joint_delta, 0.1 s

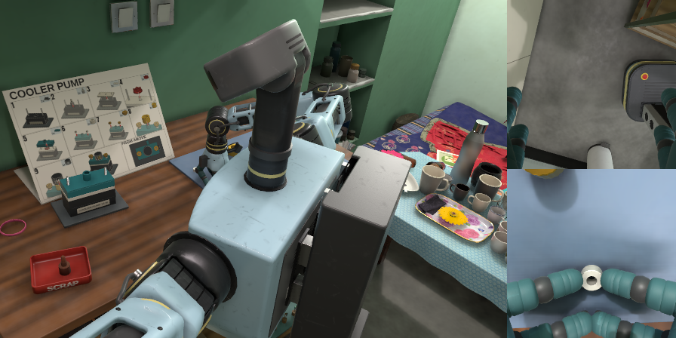R joints 55 92 -75 115 -98 72 48, 362 -419 0, 0 -1 -100, -92 40 0, 11, tips 19 -13 108, 19 14 108, -19 6 107, -19 -6 107. L joints 30 119 -26 111 -64 88 -83, 337 471 221, 0 0 -100, 0 -100 0, 112, tips 19 66 131, 19 -66 131, -19 -66 131, -19 66 131. Torso joints 637. Base. Camera -160 576 811, 32 -78 -55, -89 -44 11

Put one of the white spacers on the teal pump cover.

R507507509506509513497489t500502499i500496498m500498499r500502499 L500500499500500500500500 B500500500
